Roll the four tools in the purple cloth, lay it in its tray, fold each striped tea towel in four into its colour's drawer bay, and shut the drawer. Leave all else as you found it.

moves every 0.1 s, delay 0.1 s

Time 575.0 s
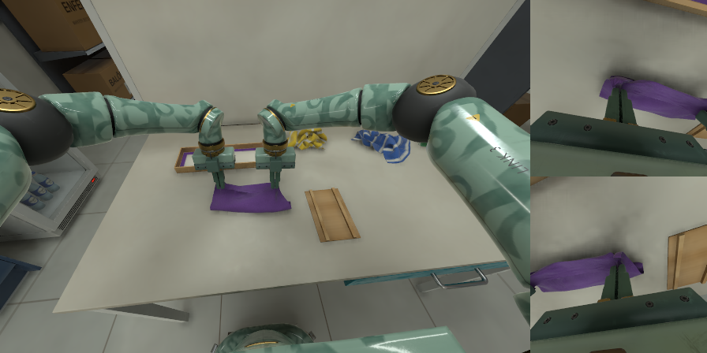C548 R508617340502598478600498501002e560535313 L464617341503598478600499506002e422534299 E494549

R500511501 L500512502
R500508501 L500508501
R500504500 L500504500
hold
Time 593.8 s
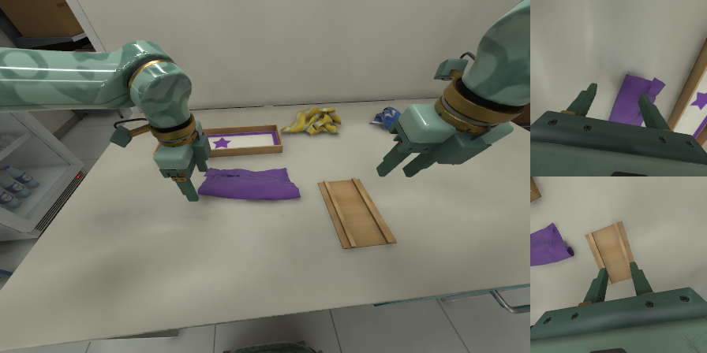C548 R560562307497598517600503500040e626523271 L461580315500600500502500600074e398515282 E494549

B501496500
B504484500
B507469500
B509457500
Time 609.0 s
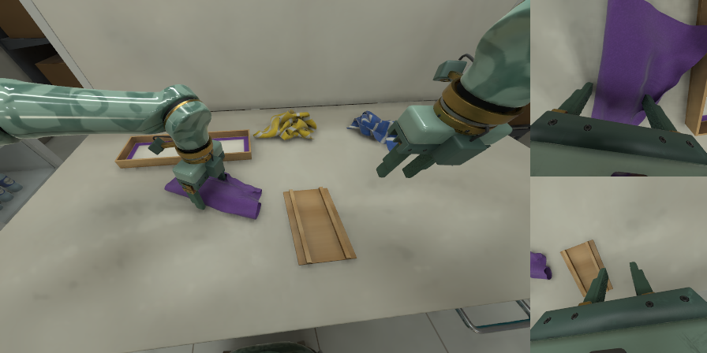C548 R560562307497599517600503500040e626523271 L465595320501600500536500593088e403523287 E494549

hold
hold
L500499500500500500497
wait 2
L500499499501500500497
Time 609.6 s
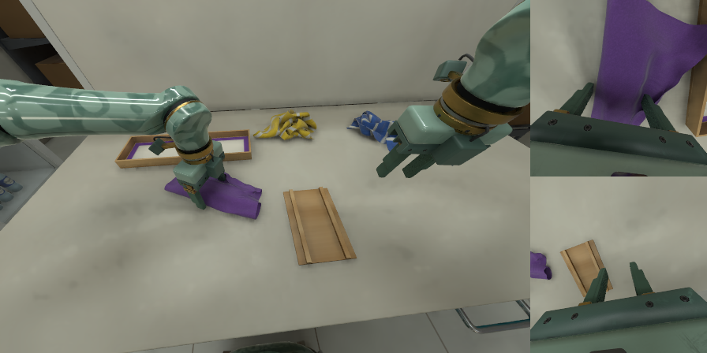C548 R560562307497599517600503500040e626523271 L465595320501600500536500593085e403523287 E494549

hold
L499499499500500500497
hold
L500500500500500500497
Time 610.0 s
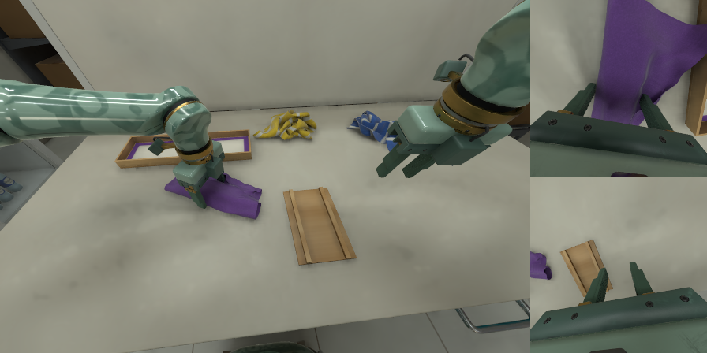C548 R560562307497599517600503500040e626523271 L464595320501600501536499593079e402523287 E494549

hold
L500500499500501500497
L500499499
L500499499500500500497
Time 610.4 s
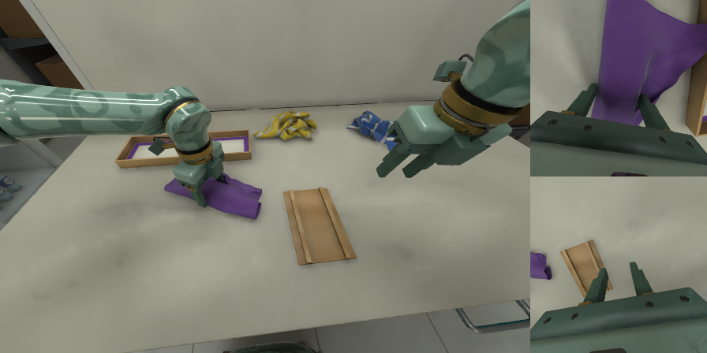C548 R560562307497599517600503500040e626523271 L464595320501600500537499593073e402523287 E494549

hold
L500500500500500500497
hold
L500499500500500500497
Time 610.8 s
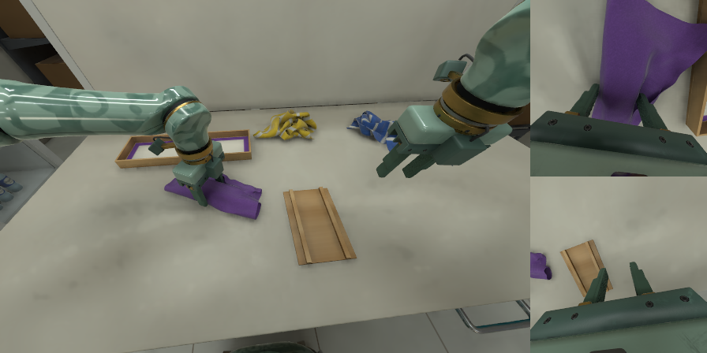C548 R560562307497599517600503500040e626523271 L464595320501600500537499593067e402523287 E494549

L500499499
L500499499500500500497
hold
L500500500500500500497
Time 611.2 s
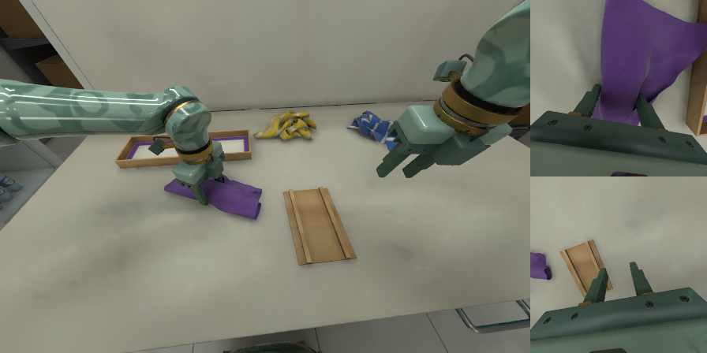C548 R560562307497599517600503500040e626523271 L464595320501600500537499593061e402523287 E494549

hold
L500499499500500500497
L500499499
L500499500500500500497
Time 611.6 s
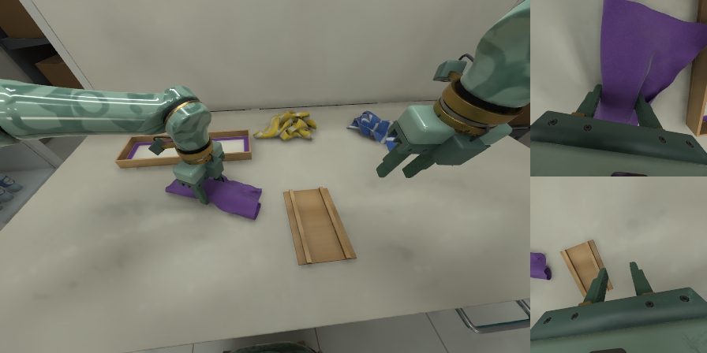C548 R560562307497599517600503500040e626523271 L465595320501600500537500593056e402523287 E494549

hold
L500500499
hold
hold
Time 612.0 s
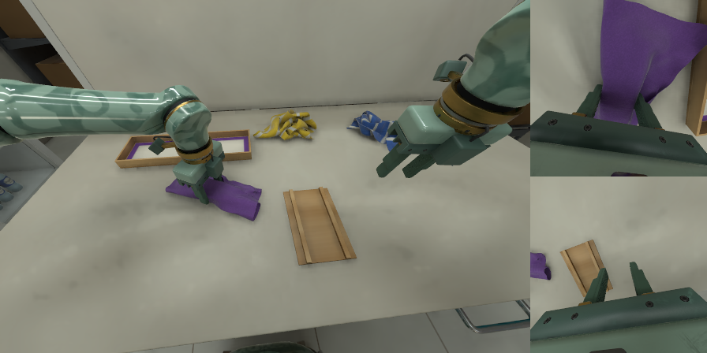C548 R560562307497599517600503500040e626523271 L465595320501600500537500593055e402523287 E494549

hold
hold
hold
hold
hold
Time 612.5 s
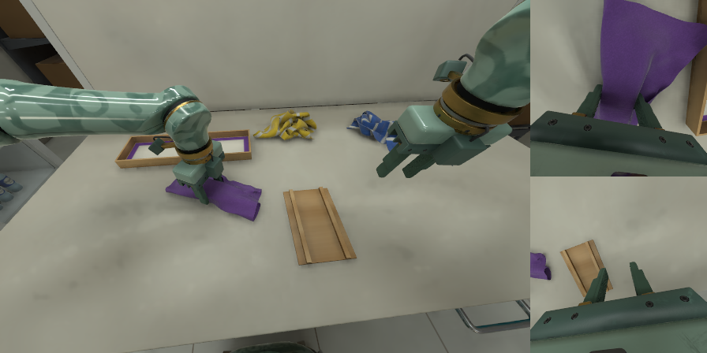C548 R560562307497599517600503500040e626523271 L465595320501600500537500593055e402523287 E494549

hold
hold
hold
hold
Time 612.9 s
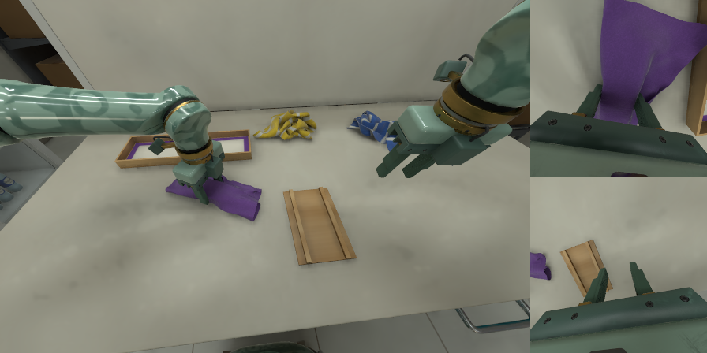C548 R560562307497599517600503500040e626523271 L465595320501600500537499593055e402523287 E494549

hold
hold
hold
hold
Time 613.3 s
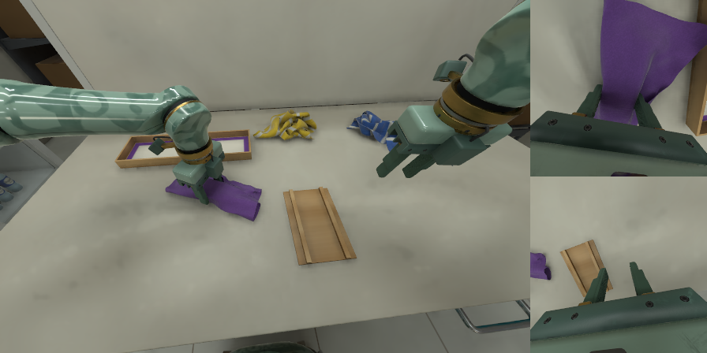C548 R560562307497599517600503500040e626523271 L465595320501600500537500593055e402523287 E494549

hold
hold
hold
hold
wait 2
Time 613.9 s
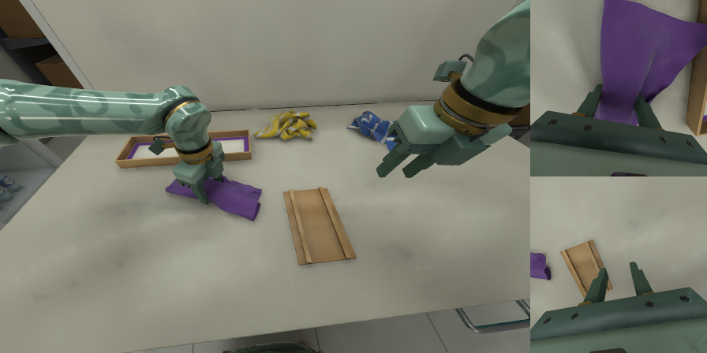C548 R560562307497599517600503500040e626523271 L465595320501600500537500593055e402523287 E494549

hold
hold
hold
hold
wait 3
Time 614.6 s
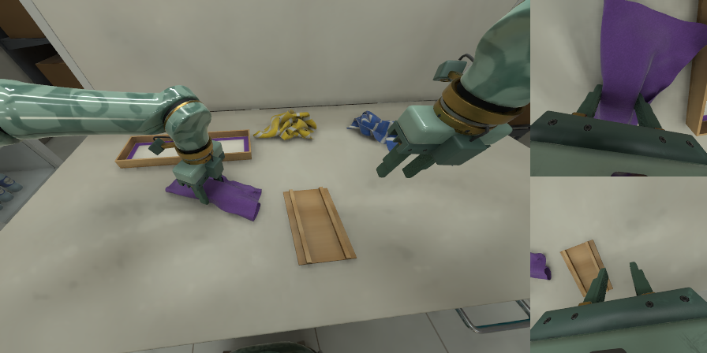C548 R560562307497599517600503500040e626523271 L465595320501600500537500593055e402523287 E494549

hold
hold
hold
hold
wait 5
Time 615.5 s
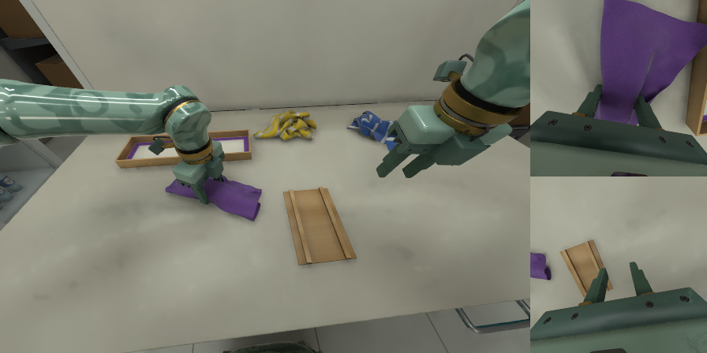C548 R560562307497599517600503500040e626523271 L465595320501600500537499593055e402523287 E494549

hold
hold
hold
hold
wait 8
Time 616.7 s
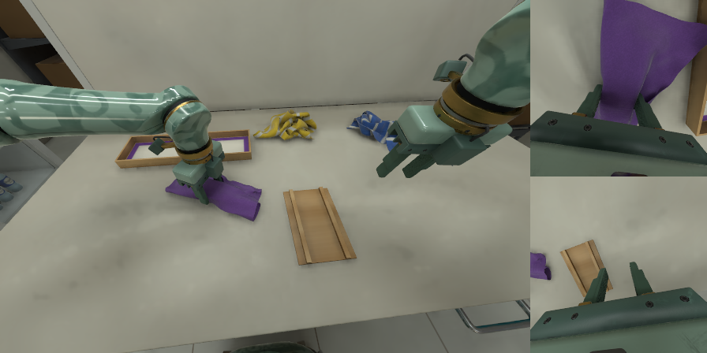C548 R560562307497599517600503500040e626523271 L465595320501600500537500593055e402523287 E494549

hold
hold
L500498500
L500496500
L499494500
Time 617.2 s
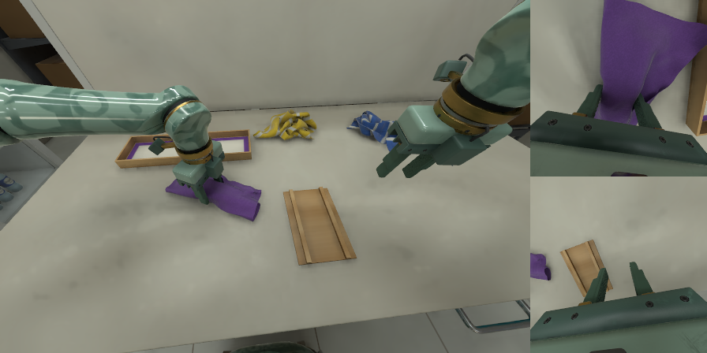C548 R560562307497599517600503500040e626523271 L464595320501600500537500593054e402523287 E494549

L499491500501499500500
L499490500
L499489499500500500497
L498488499500499500496
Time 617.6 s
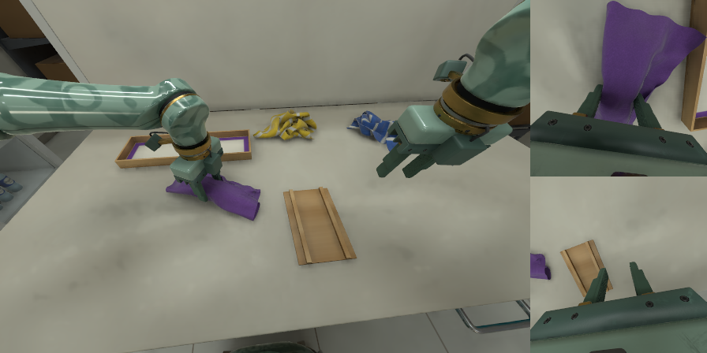C548 R560562307497599517600503500040e626523271 L464592320501600501536499593054e402521286 E494549

L497486500500498500508
L496485500500497500500
L495485501500496500500
L494487501500495500500
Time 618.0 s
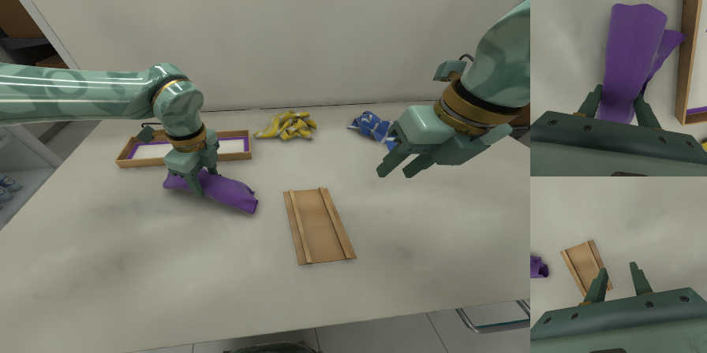C548 R560562307497599517600503500040e626523271 L463586320501600501533499594054e401518284 E494549

L492489501500495500500
L490493502500494500500
L489495503500493500500
L486497505500491500500
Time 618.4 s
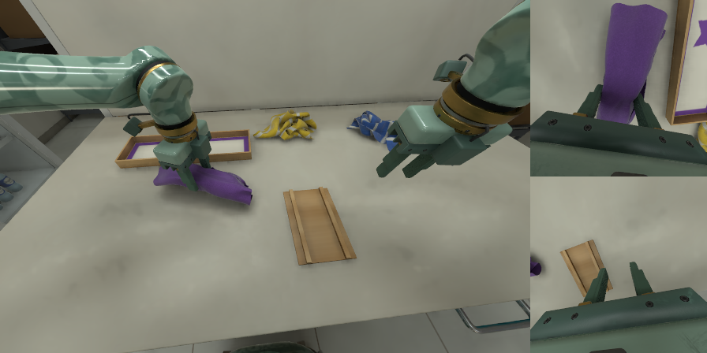C548 R560562307497599517600503500040e626523271 L459582321501600501525499597054e398516282 E494549

L483497507500490500500
L481497508500489500500
L481497509500489501500
L481497509500489501500
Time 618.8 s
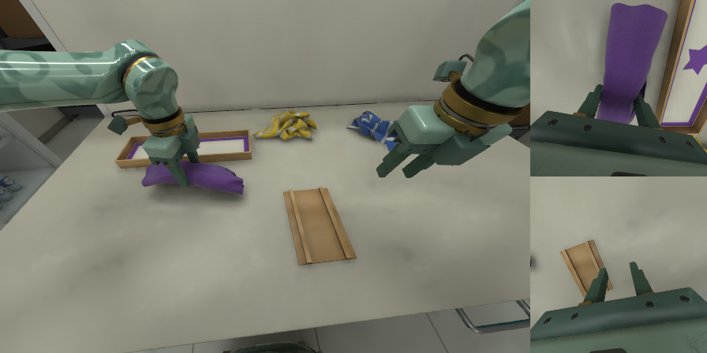C548 R560562307497599517600503500040e626523271 L452581324501600501510499600054e395517280 E494549

L482498509500489500500
L483498509500490500500
L485498507500492500500
L490498505501494500500
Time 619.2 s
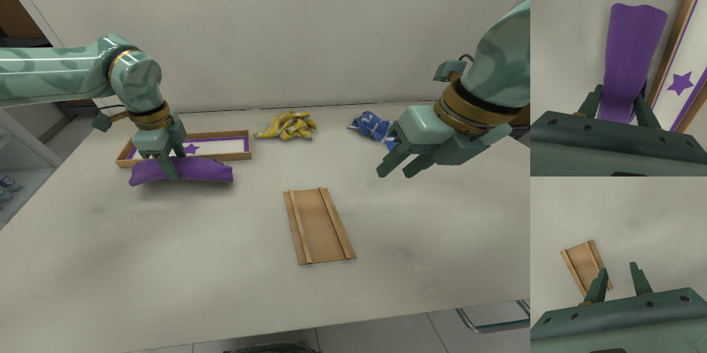C548 R560562307497599517600503500040e626523271 L445581328501600500496500600054e393517279 E494549

L494499503501496500500
L497499501
hold
hold
